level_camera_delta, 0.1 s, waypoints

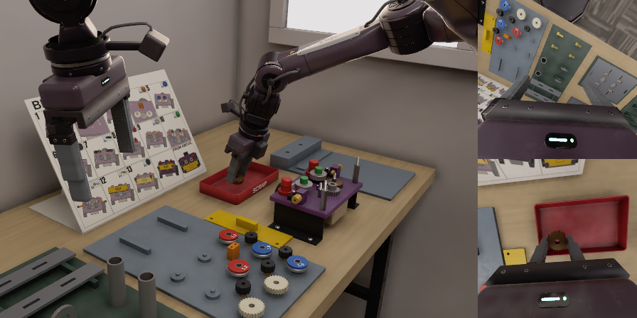R 11 491 1102, -25 95 17, 57 0 82, 39. L -155 237 550, 11 99 9, -22 11 -97, 110. Base. Camera 541, 1 38 93, 100 -3 0

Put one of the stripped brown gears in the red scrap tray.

R500526499500500500494 L500500500 B500500500
